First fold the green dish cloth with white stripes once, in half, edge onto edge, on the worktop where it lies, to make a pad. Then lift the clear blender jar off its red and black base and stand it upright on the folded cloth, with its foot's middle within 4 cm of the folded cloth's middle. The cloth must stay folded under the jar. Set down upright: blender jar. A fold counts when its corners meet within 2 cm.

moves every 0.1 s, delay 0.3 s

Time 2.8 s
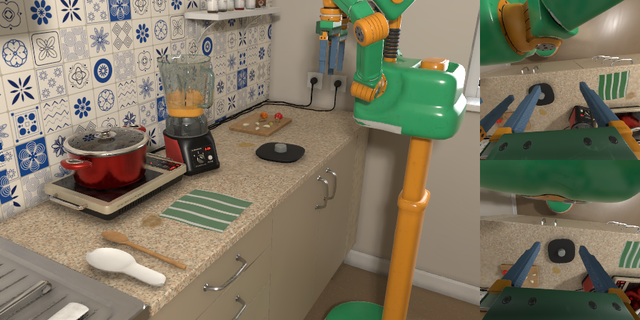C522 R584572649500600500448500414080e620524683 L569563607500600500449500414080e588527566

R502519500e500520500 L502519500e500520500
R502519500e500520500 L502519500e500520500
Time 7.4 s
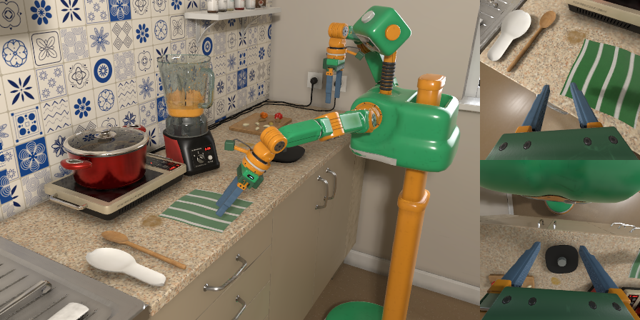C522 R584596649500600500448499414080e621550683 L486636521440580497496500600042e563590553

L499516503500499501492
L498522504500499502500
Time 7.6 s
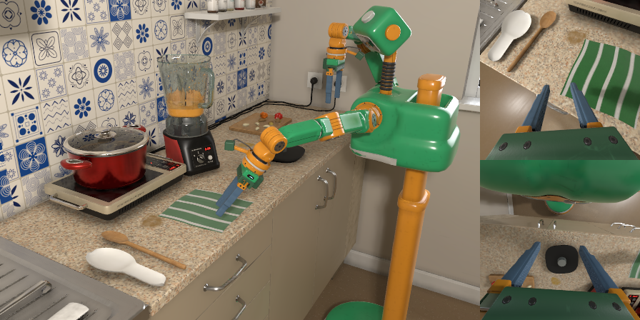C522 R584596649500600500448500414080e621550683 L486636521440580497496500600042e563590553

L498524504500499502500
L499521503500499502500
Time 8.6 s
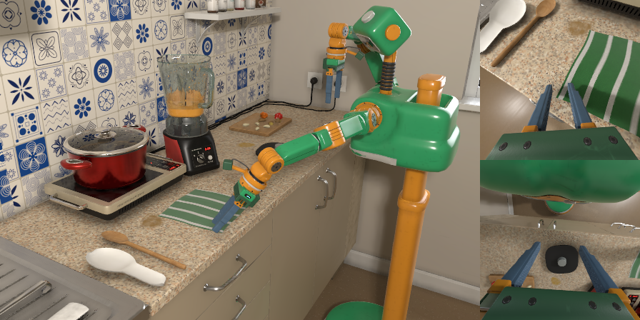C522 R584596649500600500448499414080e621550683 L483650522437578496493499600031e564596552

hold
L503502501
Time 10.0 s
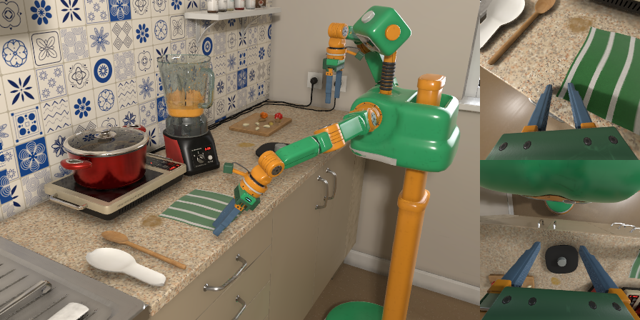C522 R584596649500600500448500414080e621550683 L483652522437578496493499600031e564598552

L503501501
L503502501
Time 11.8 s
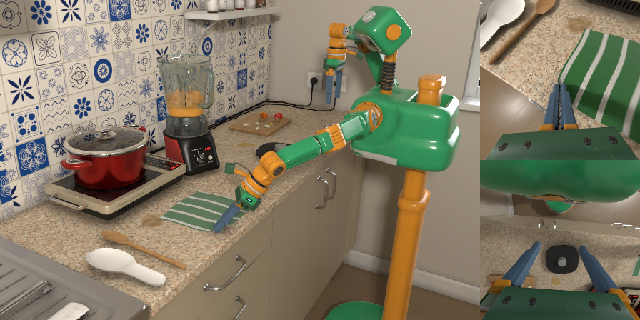C522 R585596650500600500448499414080e620550683 L484652522436577496493499600001e564599552

L500499501500500500500
Re501500500 L499492506499501500500e501490500
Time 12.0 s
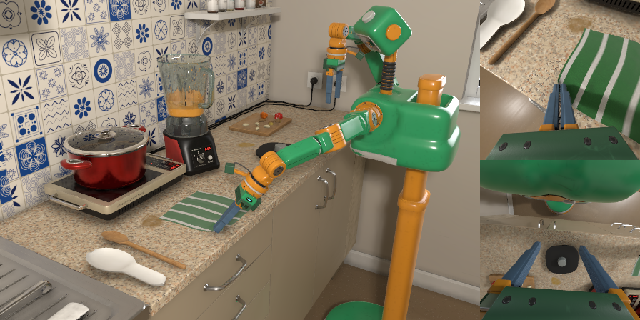C522 R585596650500600500448499414080e620550683 L484652522437577496493499600001e564599552

L499485509e503483499
L501481512499502500500e504479500
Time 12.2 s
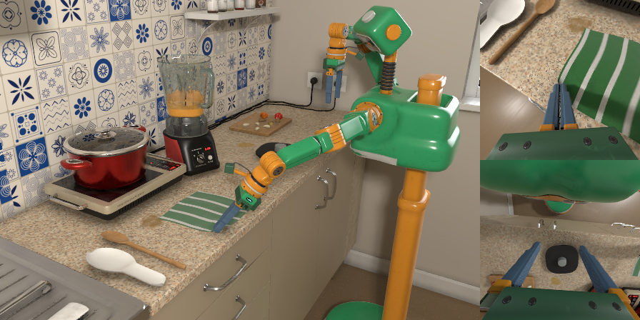C522 R585596650500600500448499414080e620550683 L484652522437577496493499600001e564598552

L500480523498507500500e504480500
L498480532497513500500e502483501
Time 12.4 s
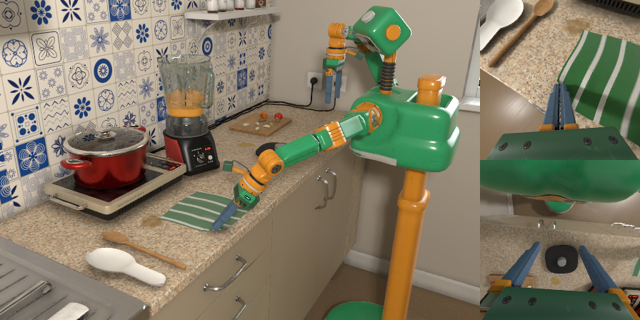C522 R584596649500600500448500414080e621550683 L483650523437577496494500600001e564597552

L495485536497517500500
L495491537497518499500
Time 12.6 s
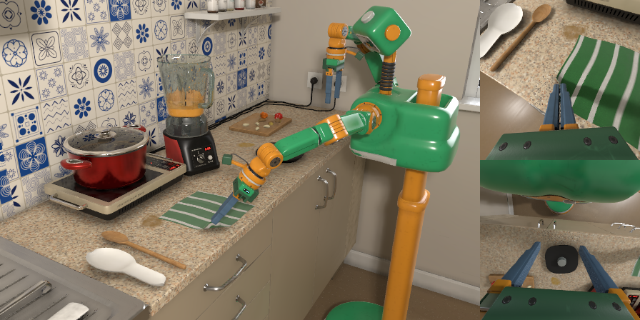C522 R584596649500600500448500414080e621550683 L483646526437578496496501600001e565592552

L498494537497518499500
L503495536496519499500
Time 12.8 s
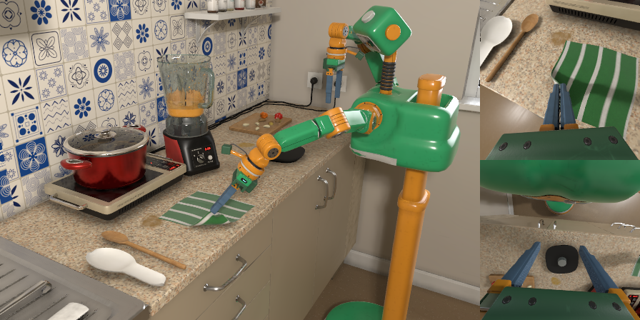C522 R585596650500600500448499414080e621550683 L482642533437578501506504600001e566587552

L509495535495519499500
L515497534495518499500
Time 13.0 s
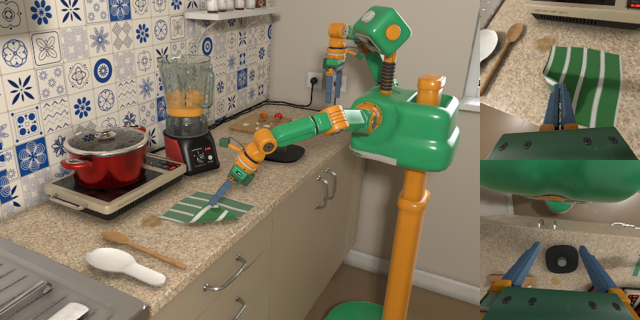C522 R584596649500600500448500414080e621550683 L480641541438579507519507598001e565586553

L521499532494518499500
L525501529493518499500
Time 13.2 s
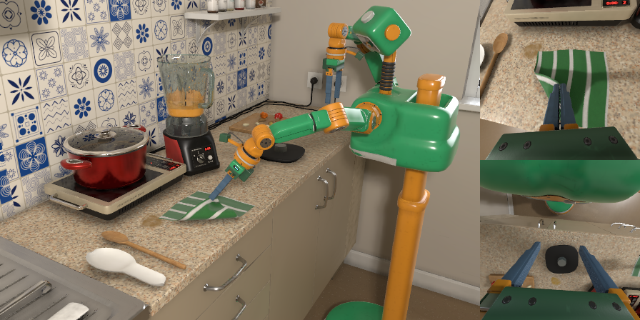C522 R584596649500600500448500414080e621550683 L481640548441580512532510594001e566584553

L528503526493518499500
L529505521494517499500
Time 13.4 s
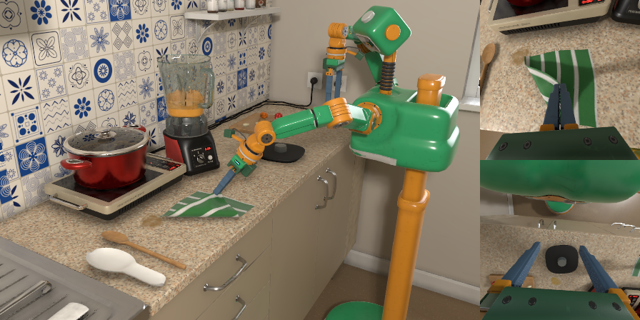C522 R584596649500600500448500414080e621550683 L485640555443581515544514589001e568581553

L528510509494516499500
L525514497494514499500
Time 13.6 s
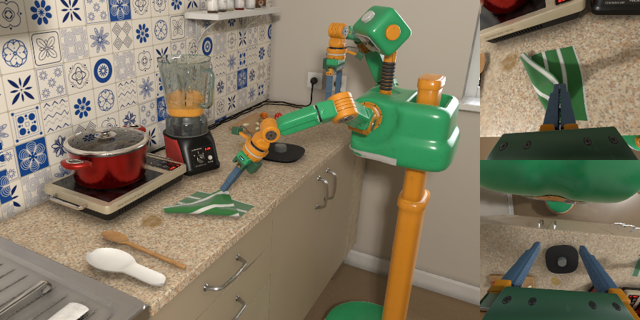C522 R584596649500600500448500414080e621550683 L490640561445582517554519582001e571577553

L521515490496511499500
L516513489497509500500
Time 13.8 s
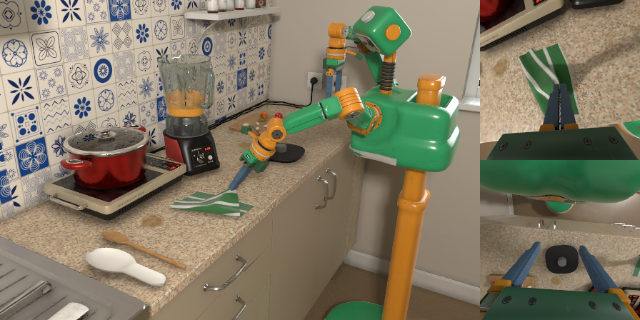C522 R584596650500600500448500414080e621550683 L496642564448583519563523574001e574574552

L509507493498505500500
hold
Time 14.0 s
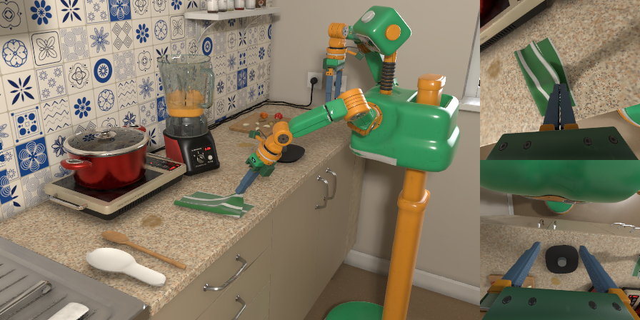C522 R585596649500600500448500414080e621550683 L501645562449584520570526567001e577574551

hold
hold
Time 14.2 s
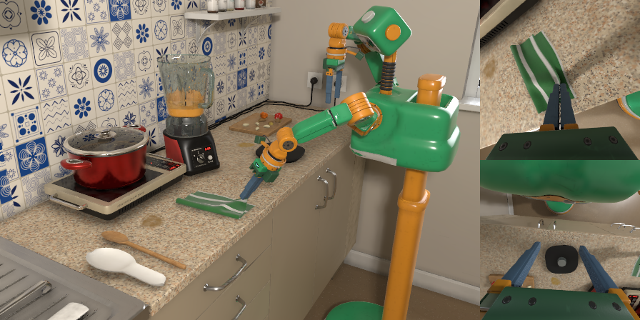C522 R584596649500600500448500414080e621550683 L504648560450584521573527563001e580576549

hold
hold
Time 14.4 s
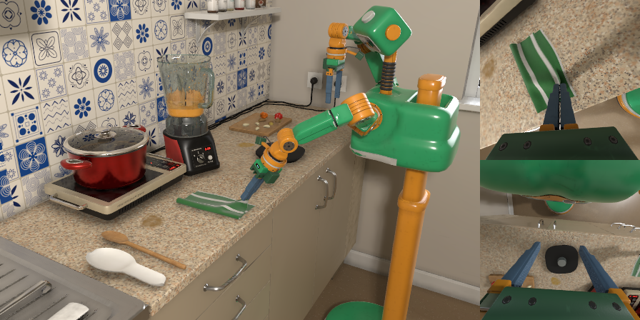C522 R584596649500600500448500414080e621550683 L504648559451584521573527562001e580576548

L502499501
hold
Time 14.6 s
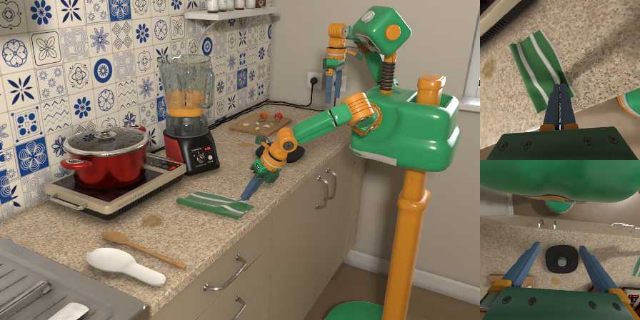C522 R584596650500600500448499414080e621550683 L504648559451584521573527562001e580576548

L502499501
hold
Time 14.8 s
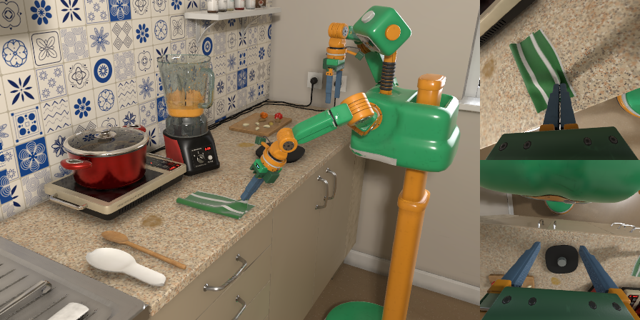C522 R584596649500600500448500414080e621550683 L504648559451584521573527562001e580576548

hold
L506499501
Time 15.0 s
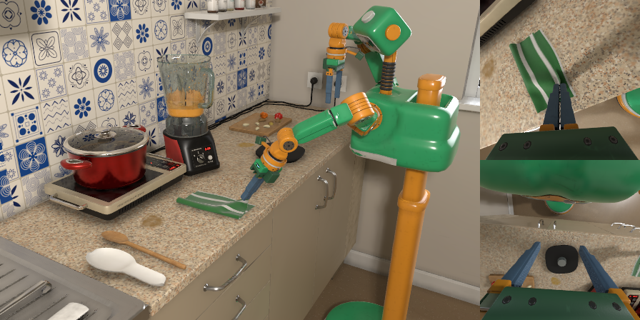C522 R584596649500600500448500414080e621550683 L504648560451584521573527562001e580576549

L509499501
L508501501
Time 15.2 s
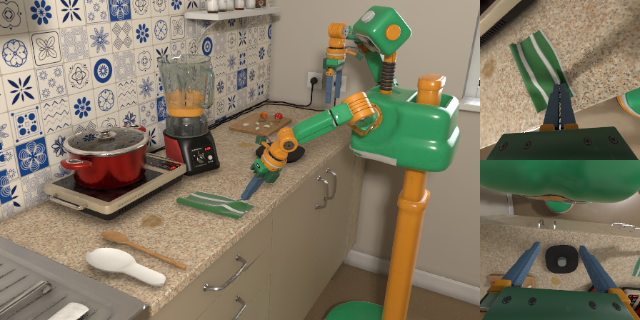C522 R584596649500600500448500414080e621550683 L504648560451584521573527562001e580576549

L505502500
L501505499
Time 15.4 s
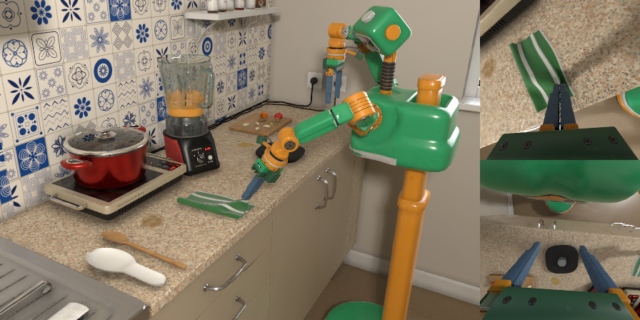C522 R584596649500600500448500414080e621550683 L506648560451584521573527563001e581576549

L499507498
L500505499
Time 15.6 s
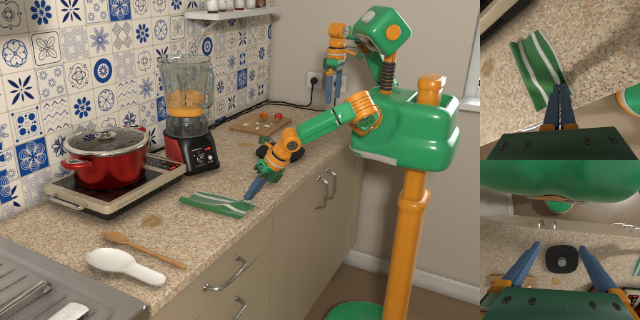C522 R585596649500600500448500414080e621550683 L507648560451584521573527563001e582575548

hold
hold
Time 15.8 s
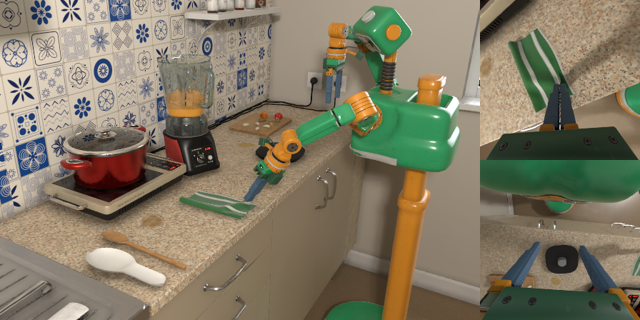C522 R585596649500600500448499414080e621550683 L507650559451584521573527563001e582576548

hold
L501500500
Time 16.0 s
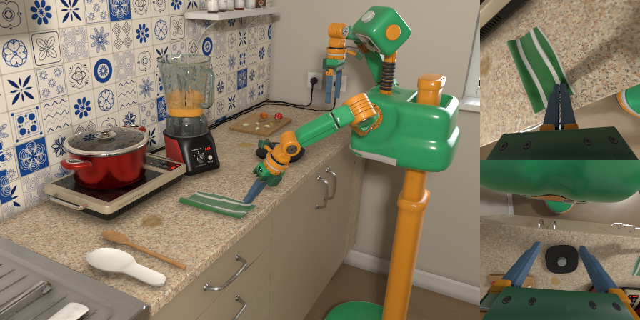C522 R584596649500600500448500414080e621550683 L506651559451584521573527563001e581577548

L501500500
L502499501
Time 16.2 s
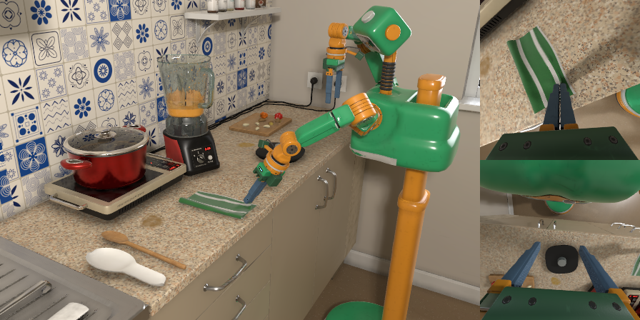C522 R584596649500600500448499414080e621550683 L506650559451584521573527563001e581577548

L504498503
L505498504
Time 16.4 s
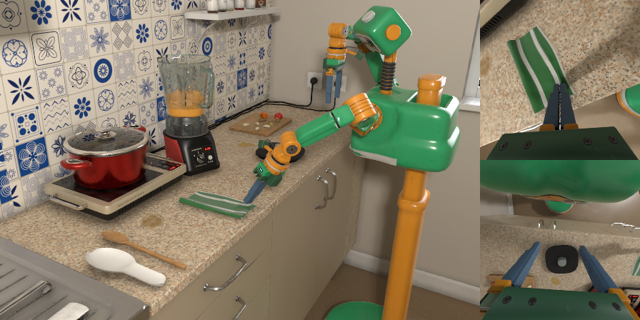C522 R584596649500600500448499414080e621550683 L506651559451584521573527563001e581577548

L504499504500501500500
L503501502
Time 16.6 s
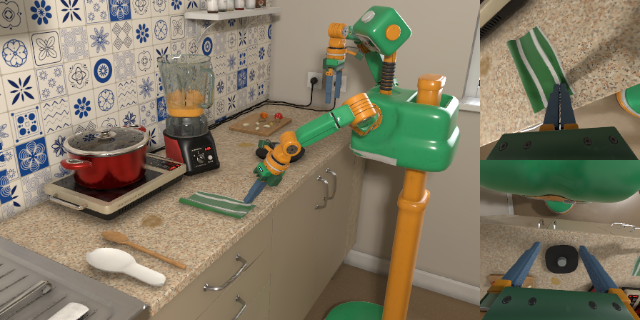C522 R584596649500600500448500414080e621550683 L507650559451584521573527563001e581577548

hold
L501501500500500500525
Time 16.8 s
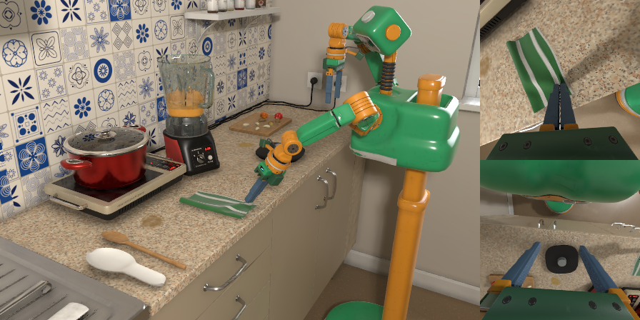C522 R584596649500600500448500414080e621550683 L507650560451584521573527562001e582576548

hold
hold
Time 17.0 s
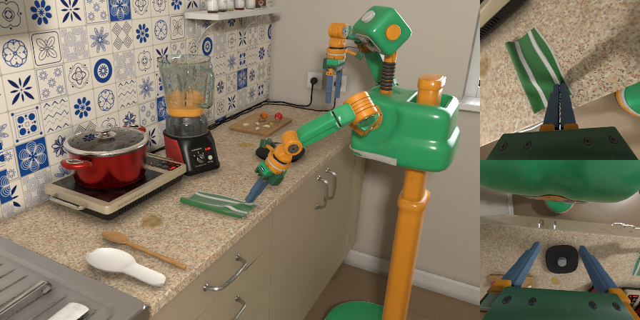C522 R584596649500600500448499414080e621550683 L508651560451585521574527562001e582576548

hold
hold
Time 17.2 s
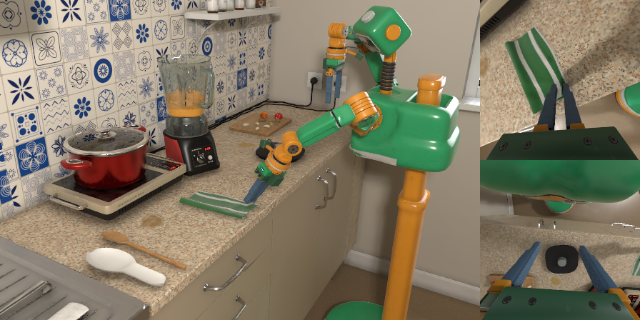C522 R584596649500600500448500414080e621550683 L508651560451585521574527562023e582576548

L501498501
hold
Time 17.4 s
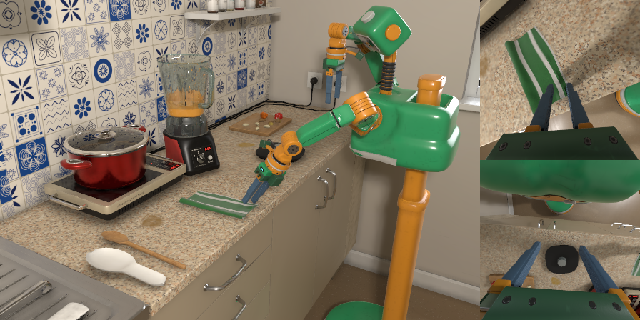C522 R584596649500600500448500414080e621550683 L508651560451585521574527562026e581576548

hold
L502499500
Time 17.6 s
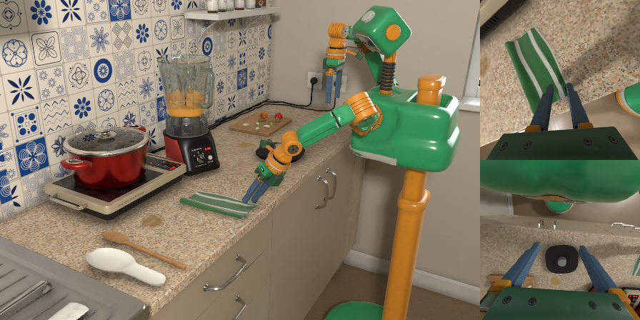C522 R584596649500600500448499414080e621550683 L508651560451585521574527562026e581576548

hold
hold
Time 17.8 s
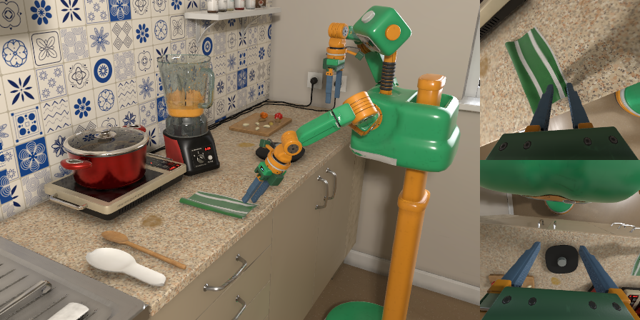C522 R584596649500600500448500414080e621550683 L508651560451585521574527562026e581576548

R502498500 L501497501
R502492501e499493499 L501492501e499493500
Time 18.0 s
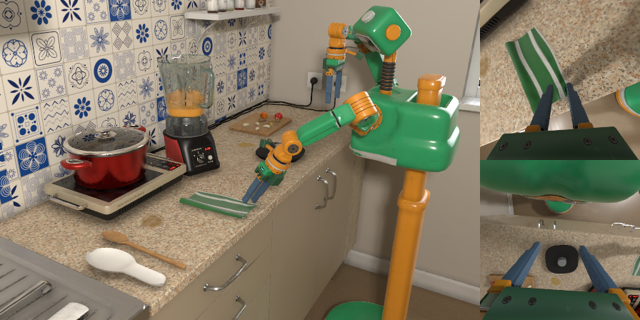C522 R584596649500600500448500414080e621550683 L508650560451585521574527562026e582576548

R502485501e499484499 L501484500e499485500
R502478501e498480498 L501477500e500480500
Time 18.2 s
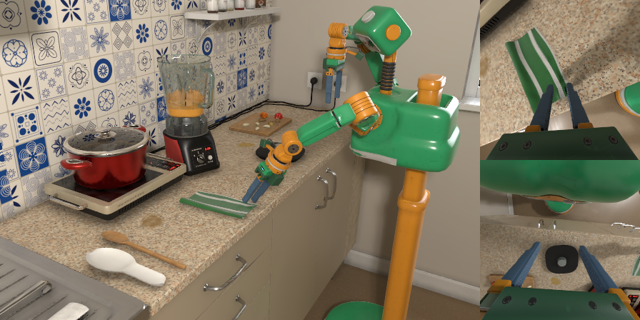C522 R584596649500600500448500414080e621550683 L508650560451585521574527562026e582576548

R502474500e498480496 L502474501e501479500
R501478500e498480497 L502477501e501480500
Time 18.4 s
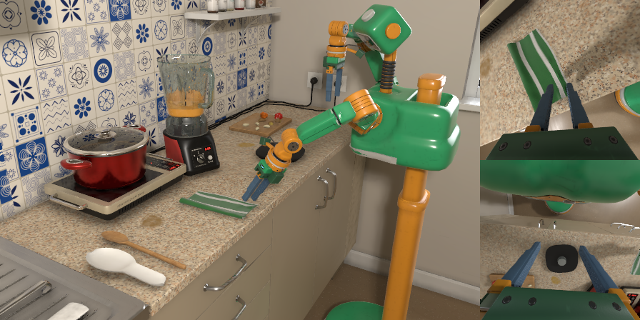C522 R584593649500600500448499414080e621549683 L508648560451585521574527562026e582574548

R501480500e499480498 L501479501e499481499
R502480501e499480499 L501480500e499481499
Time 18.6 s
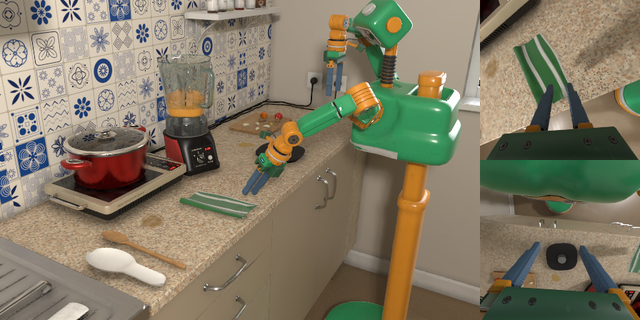C522 R585588650500600500448500414080e621545683 L508642560451585521574527562026e582570548

R502480501e499480499 L501479500e500481500
R502481501e499480499 L502480501e500481500
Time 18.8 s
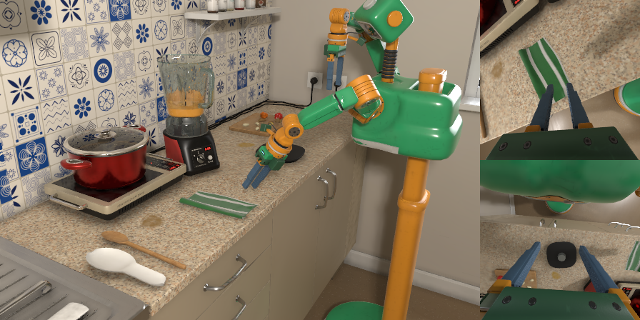C522 R584583649500600500448500414080e621540682 L508638560451585521574527562026e582565548

R502484500e499480500 L502483501e499482499
R502489500e499482501 L502489500e497486499
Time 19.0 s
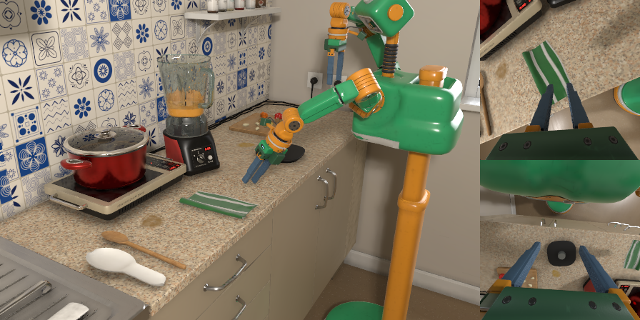C522 R584578649500600500448500414080e621536682 L508633560451585521574527562026e582560548

Le498495499
hold
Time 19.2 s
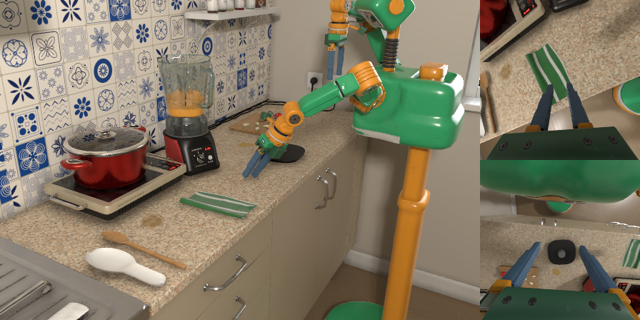C522 R584574649500600500448500414080e621531683 L508629560451585521574527562026e582556548

L501499501
hold
